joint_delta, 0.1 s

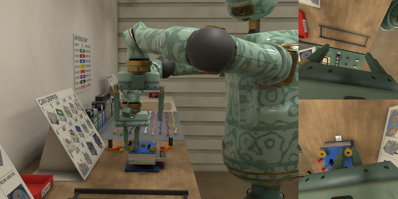R joints 95 1 -102 76 -116 93 127, 472 49 90, 0 0 -100, 98 19 0, 22. L joints 106 56 -88 116 139 -119 13, 423 254 233, 1 1 -100, -100 -3 -1, 108. Torso joints 352. Base. Camera 324 1140 384, 8 -99 -12, -100 -8 0

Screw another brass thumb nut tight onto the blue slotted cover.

R482503525496471524741478 L500501500500500500500500
